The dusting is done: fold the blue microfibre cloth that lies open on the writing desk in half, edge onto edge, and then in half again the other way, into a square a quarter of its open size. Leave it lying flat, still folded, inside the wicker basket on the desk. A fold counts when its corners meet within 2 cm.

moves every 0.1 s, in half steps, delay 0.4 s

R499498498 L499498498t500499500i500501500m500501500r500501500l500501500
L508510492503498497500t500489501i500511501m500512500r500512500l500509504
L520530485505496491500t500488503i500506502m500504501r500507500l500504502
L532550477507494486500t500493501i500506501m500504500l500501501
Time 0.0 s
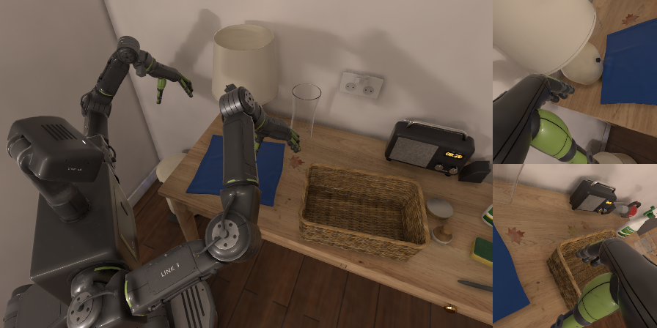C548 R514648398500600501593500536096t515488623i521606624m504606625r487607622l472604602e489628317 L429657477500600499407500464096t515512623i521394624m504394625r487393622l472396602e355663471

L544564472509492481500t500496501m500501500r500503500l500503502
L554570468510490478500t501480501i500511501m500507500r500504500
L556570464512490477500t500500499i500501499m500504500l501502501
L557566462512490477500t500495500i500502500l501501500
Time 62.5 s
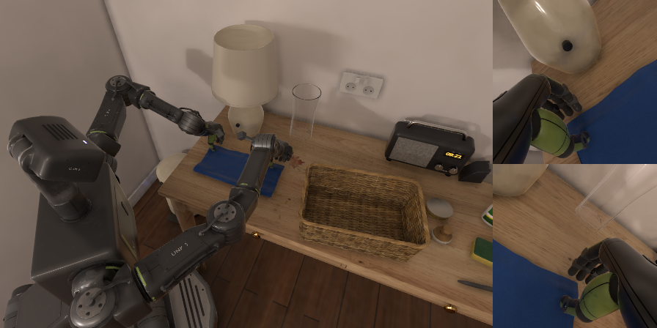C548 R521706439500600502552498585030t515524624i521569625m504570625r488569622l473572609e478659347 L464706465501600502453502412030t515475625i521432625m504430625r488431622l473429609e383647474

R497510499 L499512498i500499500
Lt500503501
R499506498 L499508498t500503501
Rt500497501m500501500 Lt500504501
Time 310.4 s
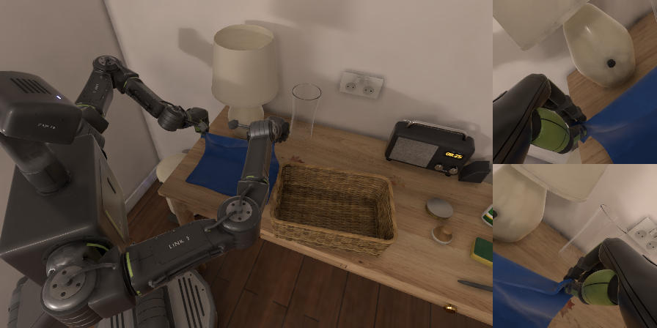C548 R516676436509597521536477590000t515544625i522554627m503548626r487547621l472549609e491636328 L454687463510597521459523412000t515466624i521451625m504453626r487453622l472451609e378629475

R486520458473500503500 L488514468479500512500
R484520459470498502500 L489514470476500510500
R484520463473498503500 L489514474476500510500
R485520467475500502500 L490514478480500509500
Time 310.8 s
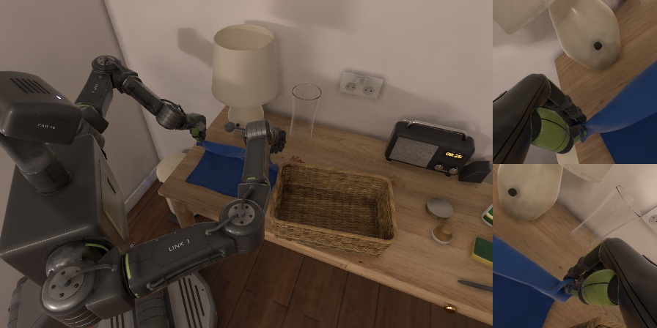C548 R512680426505600505537494593000t515544625i522554627m503548626r487547621l472549609e493633326 L451690456503600506458506409000t515467624i521451625m504453626r487453622l472451609e378628475

R491516474481500502500 L495510483485500506500
R495510483487500501500 L497506488489500505500
R498504490492500501500 L499502492
hold
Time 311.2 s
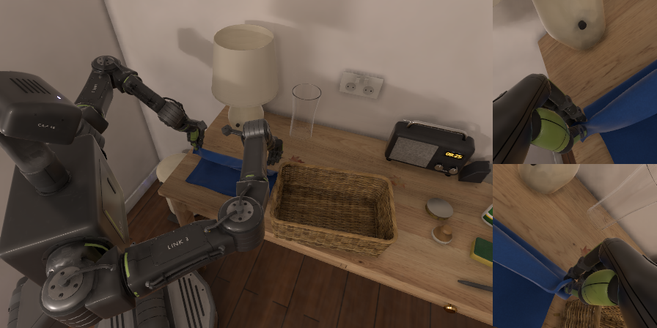C548 R509686418503599485536513592000t515544625i523554627m503548626r487547621l472549609e492632327 L448694450495599489458488410000t515467624i521451625m504453626r487453622l472451609e377629475

hold
hold
hold
hold
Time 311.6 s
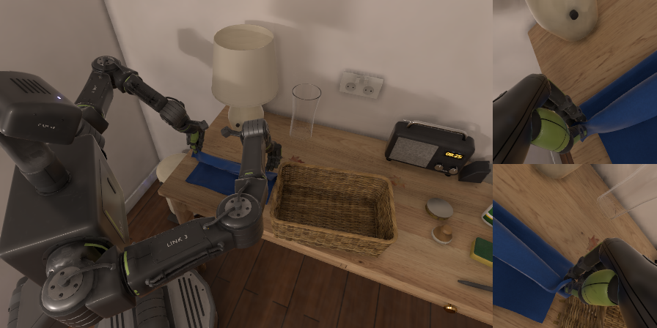C548 R509687416502598478536520591000t515544625i523554627m503548626r487547621l472549609e491631328 L448695448493599484459483411000t515467624i521451625m504453626r487453622l472451609e377629475

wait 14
R502490510509500500500 L502492504505500498500
R508480523518500501500 L506486513511500495500
R513476534526500499500 L509484520516500493500
R517476543532500499500 L511482526518500492500
R519482548535500500500 L512484527520500491500
R520488550534500498500 L514488531522500490500e501492502
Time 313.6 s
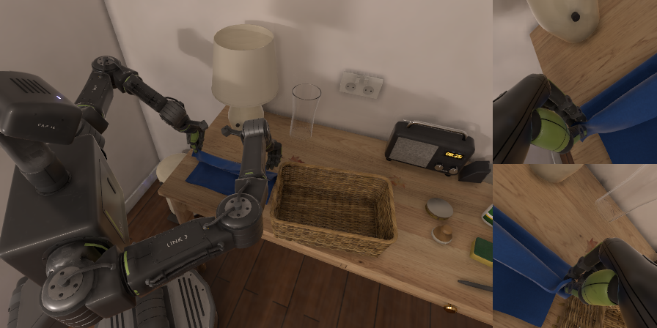C548 R510685419502599484536514592000t515544625i523554627m503548626r487547621l472549609e491632328 L449694450495599488459487410000t515467624i521451625m504453626r487453622l472451609e377629475

R521494552531500495500 L514492531524500490500e506498499
R521498552530500493500 L514492531524500490500e504502500
R519502548528500494500 L513494529520500491500e503506501
R518496545526500495500 L512492527517500490500e502504499
